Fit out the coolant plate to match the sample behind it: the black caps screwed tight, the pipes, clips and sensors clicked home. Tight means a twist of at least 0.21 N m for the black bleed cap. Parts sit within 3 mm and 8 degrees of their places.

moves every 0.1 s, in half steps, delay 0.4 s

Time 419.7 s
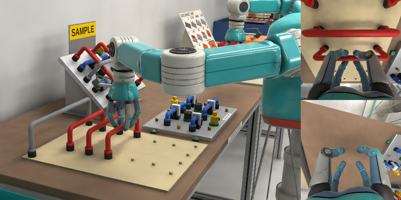C516 R586577694500600500416500446041t500473623i527500624m500527623r473500623e653523721 L482598546500600500465500594020t500516624i516500624m500482624r482500624e516545482

hold
Lr532500475
L501492499
L501486499
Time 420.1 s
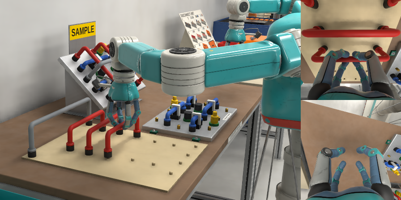C516 R586577694500600500416500446041t500473623i527500624m500527623r473500623e653523721 L482598546500600500465500594014t500513621i513500621m500485621r485500621e516545482

L501478501
L503470500
L501460499
L501454499500498500500
L503446497500486500500
L507440502500476500500
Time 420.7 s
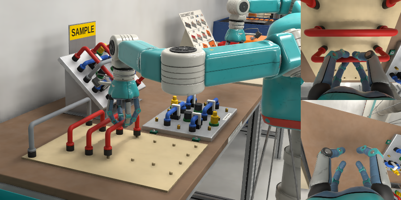C516 R586577694500600500416500446041t500473623i527500624m500527623r473500623e653523721 L482596546500600500465500594014t500513621i513500621m500485621r485500621e516544482

L513440515500470500500
L521446530500470500500
L533464546500470500500
L540482558500470500500
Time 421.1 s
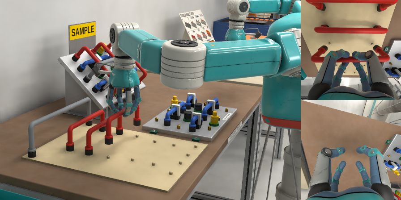C516 R586577694500600500416500446041t500473623i527500624m500527623r473500623e653523721 L482586546500600500459500591014t500513621i513500621m500486621r485500621e516539482

L545494567500470500500
L549498571500470500500
L552498574500470500500
L555496577500470500500e482492561
